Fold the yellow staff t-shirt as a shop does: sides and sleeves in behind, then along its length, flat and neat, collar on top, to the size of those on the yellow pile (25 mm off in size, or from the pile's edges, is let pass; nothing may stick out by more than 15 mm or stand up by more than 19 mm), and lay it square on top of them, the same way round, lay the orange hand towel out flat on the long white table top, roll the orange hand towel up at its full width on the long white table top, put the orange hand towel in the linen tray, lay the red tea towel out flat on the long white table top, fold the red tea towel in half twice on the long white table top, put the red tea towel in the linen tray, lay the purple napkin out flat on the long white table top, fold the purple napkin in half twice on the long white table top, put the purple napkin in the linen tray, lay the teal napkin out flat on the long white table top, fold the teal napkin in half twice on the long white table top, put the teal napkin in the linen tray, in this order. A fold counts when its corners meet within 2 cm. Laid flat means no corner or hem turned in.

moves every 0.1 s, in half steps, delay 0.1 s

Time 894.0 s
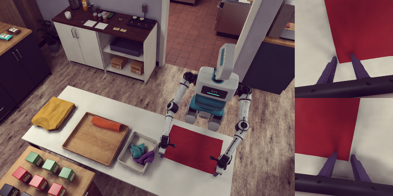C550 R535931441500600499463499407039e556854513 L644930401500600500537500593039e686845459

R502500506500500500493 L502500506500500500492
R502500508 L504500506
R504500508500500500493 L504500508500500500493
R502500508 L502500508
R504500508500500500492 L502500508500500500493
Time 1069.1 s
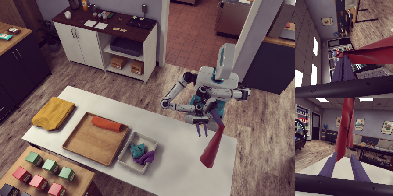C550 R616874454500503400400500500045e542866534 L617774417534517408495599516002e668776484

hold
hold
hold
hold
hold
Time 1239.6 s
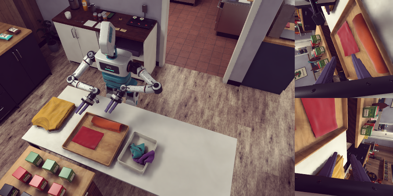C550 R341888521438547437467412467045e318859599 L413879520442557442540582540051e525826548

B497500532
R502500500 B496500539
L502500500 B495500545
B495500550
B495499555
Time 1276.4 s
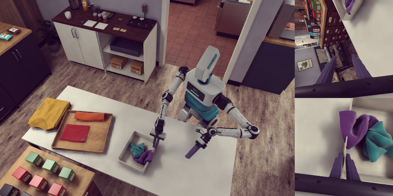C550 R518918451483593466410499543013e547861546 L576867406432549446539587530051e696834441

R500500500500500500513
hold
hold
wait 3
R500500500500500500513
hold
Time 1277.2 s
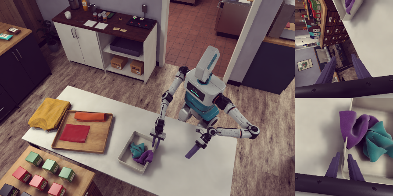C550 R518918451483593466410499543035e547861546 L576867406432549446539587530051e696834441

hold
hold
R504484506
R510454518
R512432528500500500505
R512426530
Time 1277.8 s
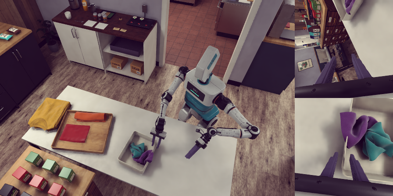C550 R519911453483592466410499543039e543862550 L576867406432549446539587530051e696834441

R503438540502496500500 L502502502506494502500
R489456558506488504500 L504506506514482504500
R479468574508482504497e455506549 L504508510518476506503
R477470578508480504500e453504555 L504508512520474508500
R477468580508480506500 L506510512522472508500
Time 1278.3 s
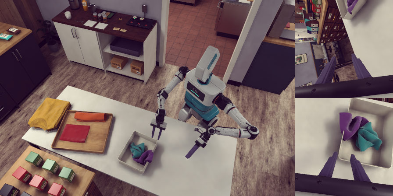C550 R517897468483593467406495534044e533864561 L577868408437553443531584544051e693833439

R479468578508482506507 L506510510522472508495
R477468578508482504500 L504510510520474508494
R477468578510480504500e461484553 L504510512520474506500
R477468578510480506500e453464565 L504510512520474506500
R475468576508480506500e449448573 L504508512520474508500
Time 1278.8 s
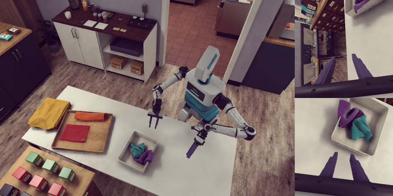C550 R512888490484594470402488516041e522861576 L578871411448561440511574566051e685831437

R475468576508480504500e453438579 L506510512522472508500
R475468578508480504500e461436581 L506510512522472508500
R477468578508482504500e471446578 L504510514520474508500
R479468578508482504500e481454572 L504512514520474506500
R485472580508480506500e487460572 L502510514522474506503
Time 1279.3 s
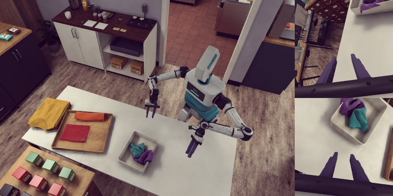C550 R506880511483595474402482497041e513846598 L580874415459570441487559579048e679829435

R495480586508480506500e493476574 L498512516522474508500
R502486590508482504500e499480576 L496514520520474508500
R502484592508482504500e503472586 L496512520520474508500
R502488594508482506500e509480584 L498514520522474508503
R502490594508482504500 L496514520522474506495
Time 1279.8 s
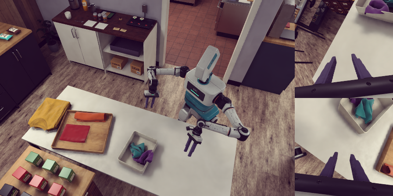C550 R505874536482596477405477478041e513840621 L579877420468579447463541583051e672829434

R504488592508480504500 L496512520520474506500
R504488592508480506500 L496516522520474508500
R504486592508482506500 L496512520520474508505
R504488592510482504500 L496512520522474508500
R502488592510482504500 L494514520522474508500
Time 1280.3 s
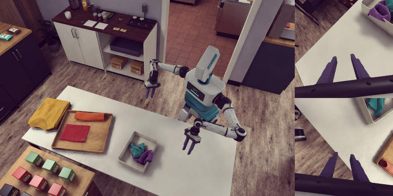C550 R506871561481596480412474460041e521838644 L577880425475586456440521577046e667829433

R502486590508482506500 L494514520520474508500
R504486592508480506500 L494510522520474508500
R504486592508480504500 L494510522522474508500
R503490570506486504500 L496510516516480506500
R503496532 L498504508508490502500
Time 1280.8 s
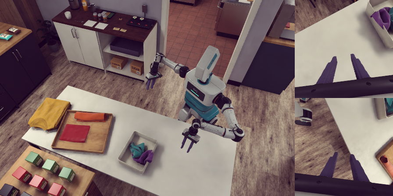C550 R506867586479596483422473443041e536835664 L576883431478592469422502562046e664830433

L498502502502498500500
hold
hold
hold
hold
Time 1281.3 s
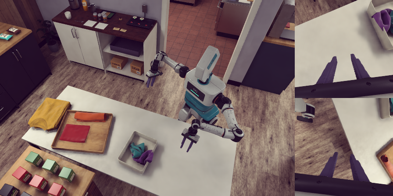C550 R507867588479596484423473442041e537834664 L575883432478593470420501560046e663830433

L502500500
R500502502
hold
hold
hold
B500500498
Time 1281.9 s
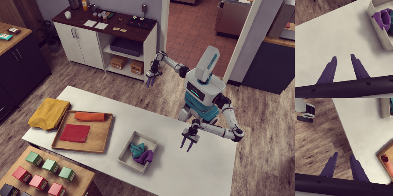C550 R507867588479596484423473442041e537834664 L576883432478593470420501560046e664830433

B499500491
B499500482
B499500473
R498500502 L498500502 B498500464
B497500455
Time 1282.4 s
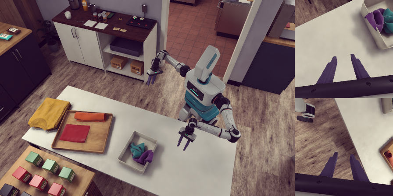C550 R509867599477596486419473448041e546834672 L565883437476593472425501566046e653830432

L498498502 B497500447
B497500441
R500500500 B497500435
L500500500 B497501430
R502500502 B496501426
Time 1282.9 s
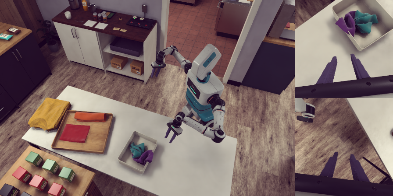C550 R522867628475596491409473469041e575834691 L539883458470593478443501582046e622830432

L500500500 B496500423
B496500421
B496500420
L500500500 B496500421
B496500423
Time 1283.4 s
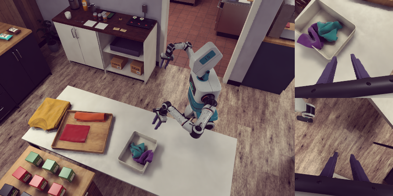C550 R548867661473596499404473497041e617834705 L513883493465593488470501595046e585830443

B496501425
B496501429
B497500434
B497500439
L500500500 B497500446
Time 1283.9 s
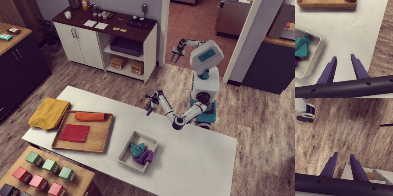C550 R578867681474596506406473523041e656834706 L499883529463593498496501600046e556830462

L500500498 B497500453
B498500462
R498500500 L500500498 B499500470
B499500479
R498500498 B499500489
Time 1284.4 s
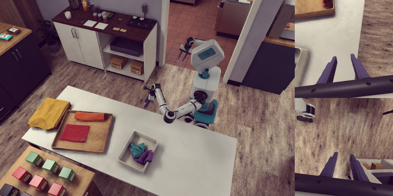C550 R595867689475596510410473535041e676834702 L497883548463593503510501600046e544830474

R498500498 L500500498 B501500497
B504500500
B508500500
B513500500
B518500500
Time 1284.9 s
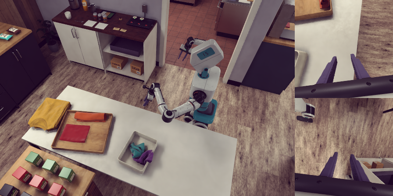C550 R592867690475596510411473536041e673834703 L494883550463593503510501599046e540830476

B523500500
B528500500
B532500500
B535500500
B539500500
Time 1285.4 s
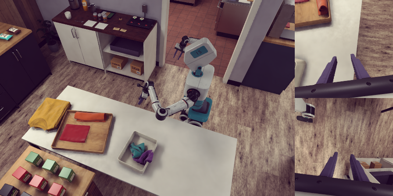C550 R577867696475596510411473536041e658834709 L479883556463593503510501599046e526830481

B543500500
B547500500
B551500500
B554500500
B557500500
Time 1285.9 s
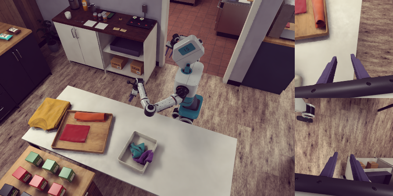C550 R553867706475596510411473536041e633834719 L454883566463593503510501599046e501830491

B560500500
B563500500
B565500500
B567500501
B569500501
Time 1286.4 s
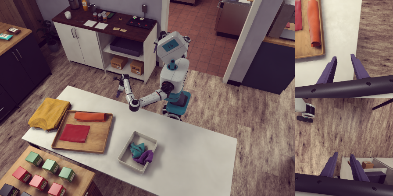C550 R520867719475596510410473536041e600834732 L422883579463593503510501599046e468830504

B571500500
B572500500
B573500500
B574500500
B574500500
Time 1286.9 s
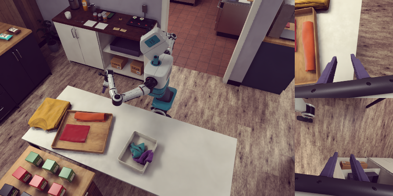C550 R483867734475596510410473536041e563834747 L384883594463593503510501599046e431830519

B574500500
B574500500
B573500500
B572500500
B571500500
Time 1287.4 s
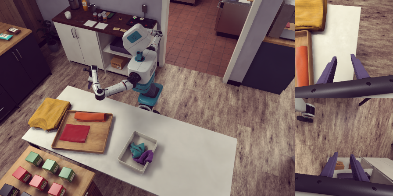C550 R445867749475596510410473536041e525834762 L347883609463593503510501599046e393830534

B570500500
B568500501
B566500501
B564500500
B562500500
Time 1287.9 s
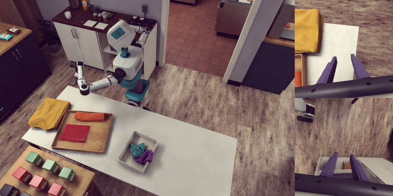C550 R410867763475596510410473535041e491834776 L312883622463593503510501599046e359830548

B559500500
B556500500
B553500500
B549500500
B545500500
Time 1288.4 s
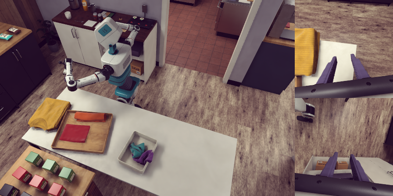C550 R381867774475596510410473535041e462834788 L283883634463593503510501600046e331830559

B542500500
B538500500
B534500500
B529500500
B525500500
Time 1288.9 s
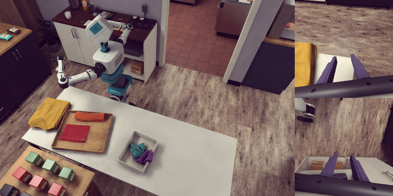C550 R363867782475596510410473535041e444834795 L265883641463593503510501600046e312830567

B520500500
B516500500
B511500500
B507500500
B502500501
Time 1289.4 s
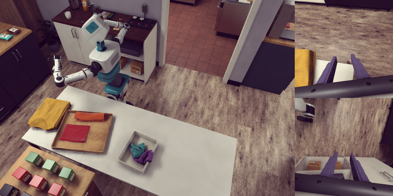C550 R355867784475596510410473535041e436834798 L257883644463593503510501600046e305830570

B500500505
B500500511
B501500518
B502500524
R498500498 L500500498 B502500531
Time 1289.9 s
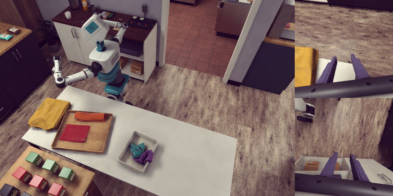C550 R349867782475596509409473531041e429834800 L258883637463593501505501600046e309830565

B502500537
B503500543
B503500549
B503500554
R500498500500498500500 L502500498 B503500559
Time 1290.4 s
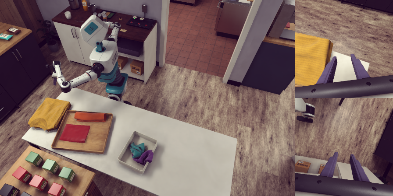C550 R328867771474596504405473514041e403835802 L264883612463593495487501599046e326830550

B504501564
B504501568
R498500498 B504500572
B504500575
B504500578
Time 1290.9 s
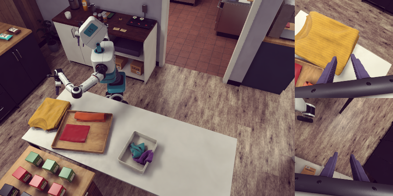C550 R299867747474596497404473488041e364835798 L280883577466593485462501592046e357830534

B505500580
B505500581
B505501582
B504501583
L502500498 B504500583
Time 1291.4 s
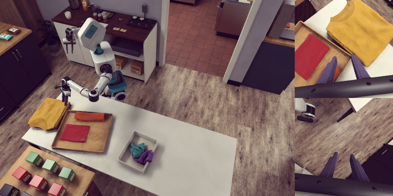C550 R276867711476596489413474459041e321835779 L310883544472593475435501576046e397830527

B505500583
B505500582
B504501580
B504501577
B504500575
